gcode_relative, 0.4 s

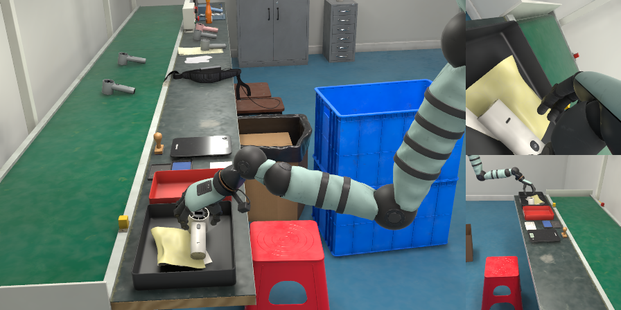R 534 -194 87, 7 -42 -90, 100 8 4, 54, tips 15 13 124, 24 81 125, 5 82 125, -14 82 122, -35 82 109. Base. Camera 475 944 792, -2 -91 -42, -100 4 -4

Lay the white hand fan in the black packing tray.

G91 G1 X2.5 Y-12.9 Z-28.0 A-0.4 B1.5 C-2.8 S53.6
M100 (middle) 0.0 -1.1 0.3
